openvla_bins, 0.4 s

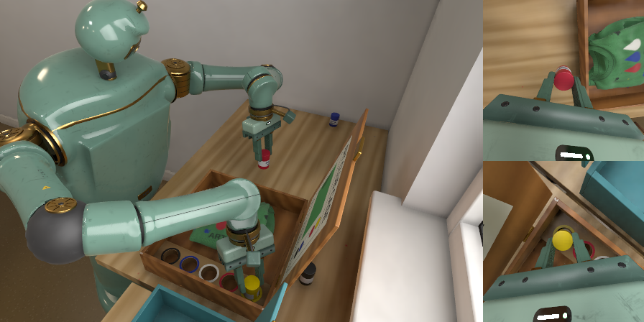R 20 265 650, 12 92 38, -90 26 -34, 33. L 65 -21 879, 9 84 54, -71 43 -56, 33. Base. Camera 672, 1 -78 -63

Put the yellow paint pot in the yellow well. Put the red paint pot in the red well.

128 132 131 128 128 128 55 128 128 128 128 128 128 55 128 128 128
